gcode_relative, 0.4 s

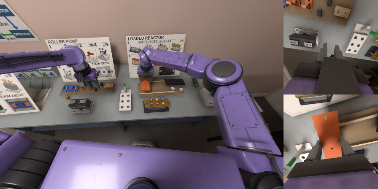R 562 20 82, 1 0 -100, 10 -100 0, 57. L 425 308 161, 0 0 -100, 15 -99 0, 25. Base. Head 5 59. Camera 119 6 620, 52 5 -85, 9 -100 0

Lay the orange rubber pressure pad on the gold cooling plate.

T1 G91 G1 X-25.9 Y-23.1 Z20.2 A0.0 B0.2 C28.0 S50.9
